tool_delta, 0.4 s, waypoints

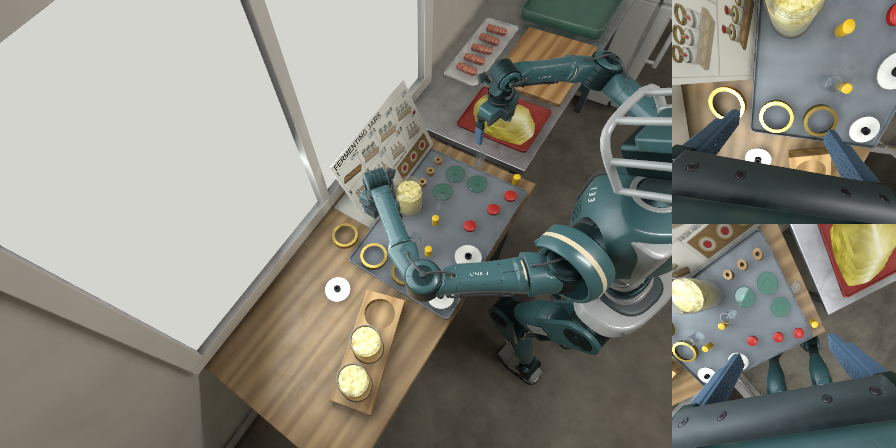R 288 1088 881, 0 100 0, 79 0 61, 110. L -56 1213 679, 0 100 -1, 77 -1 -64, 110. Base. Camera 1400, -14 87 48, 99 16 0

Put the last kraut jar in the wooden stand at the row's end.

R500500500 L665476526500500500500 B500500500
